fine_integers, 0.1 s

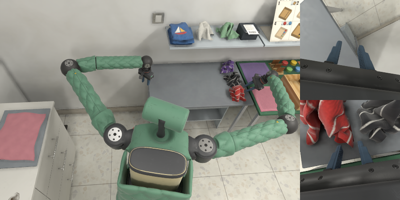R 798 -662 767, 1 59 -81, 96 22 17, 38. L 641 157 862, 0 1 -100, 50 87 1, 40. Base. Camera -488 7 2120, 61 6 -79, 14 -99 3
79811,-66213,76746,-16130,-21392,-7097,3755,64064,15731,86239,8106,30344,87,3995,0,0,0

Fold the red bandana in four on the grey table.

79774,-65904,76224,-16135,-21394,-7104,3755,64043,15734,86254,8105,30343,91,3995,0,0,0
